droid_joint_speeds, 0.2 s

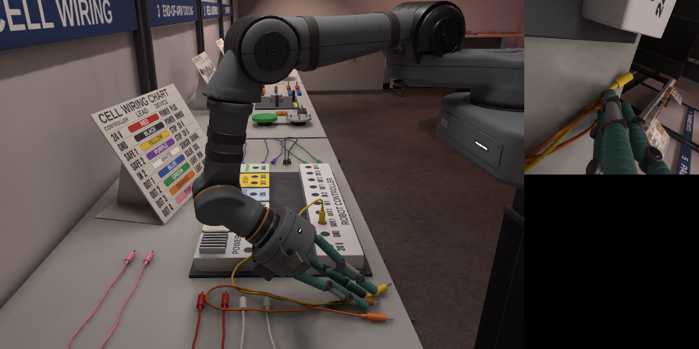R joints 17 -38 84 85 2 74 15, 313 106 23, -80 5 -60, -36 -84 41, 19. Torso joints 851. Base. Camera 474 678 475, 1 -93 -37, -100 0 -2

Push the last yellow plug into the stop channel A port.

[-0.03, 0.04, 0.07, -0.09, -0.04, 0.05, 0.01, 0.91, 0.000, 0.000, 0.000, 0.00]
